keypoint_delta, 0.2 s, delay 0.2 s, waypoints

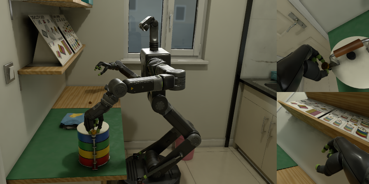R -327 461 1929, -61 57 -54, -43 -82 -38, 26, tips 15 18 124, 15 75 125, 7 43 74, -10 40 66, -22 39 59. L -184 496 949, 0 100 0, 93 0 36, 10, tips 14 -29 125, 15 -65 125, 7 -44 71, -10 -40 63, -22 -40 57. Base. Camera 700, 1 31 95, 100 -3 0

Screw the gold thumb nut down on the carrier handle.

R499500501504504500500497497t500500500i500500500m500500499r500500500l500500499 L500500500491500496510500503t500494499i502506499m500500499r500500499l500500499 B500500500
